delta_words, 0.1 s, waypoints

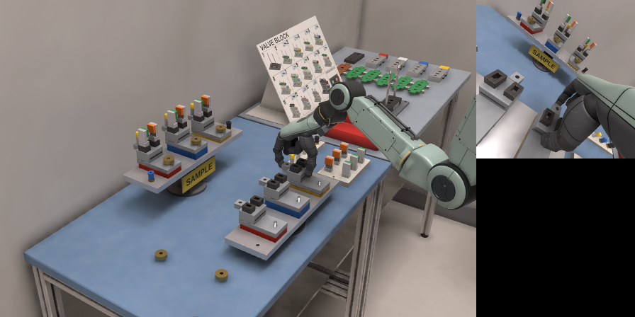R 154 801 1354, 0 100 0, -83 0 56, 42, tips 20 13 149, 20 95 150, 8 54 76, -13 51 67. Base. Camera 1763, 0 50 87, 100 0 0

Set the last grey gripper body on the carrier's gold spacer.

R down 4 tipaway 0 close 4t500500500i500500500m500500500r500499501 B500500500
